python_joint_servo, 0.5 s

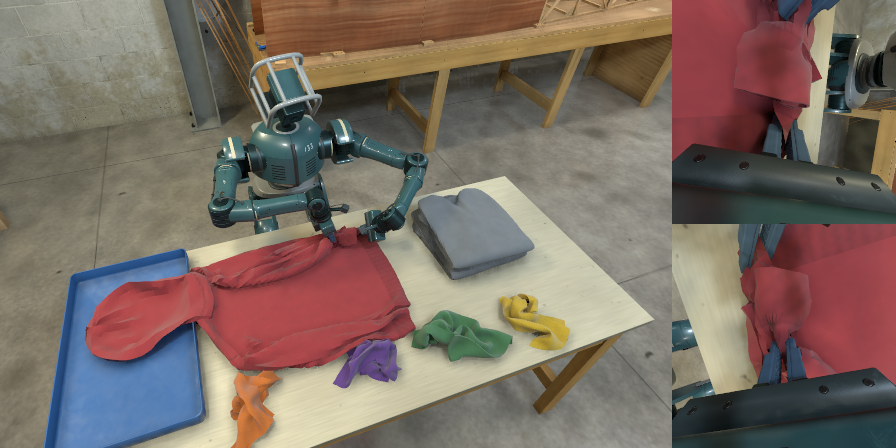R joints 94 15 -89 101 -84 75 -4, 397 64 854, 0 28 -96, 100 -1 0, 9. L joints 85 48 -90 92 -53 99 -45, 379 184 831, -59 -33 -74, -80 12 58, 8. Torso joints 249. Base. Camera 1383 -249 1938, -68 23 -70, 31 95 0
right.servo_j([1.646, 0.264, -1.557, 1.757, -1.472, 1.312, -0.074])
right.gripper.move(0.009)
left.servo_j([1.484, 0.835, -1.570, 1.599, -0.920, 1.721, -0.785])
left.gripper.move(0.008)
torso.move(0.249)
base.move(0.000, 0.000, 0.000)

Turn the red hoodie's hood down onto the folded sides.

right.servo_j([1.627, 0.261, -1.573, 1.751, -1.495, 1.295, -0.073])
right.gripper.move(0.004)
left.servo_j([1.484, 0.834, -1.570, 1.596, -0.918, 1.724, -0.786])
left.gripper.move(0.004)
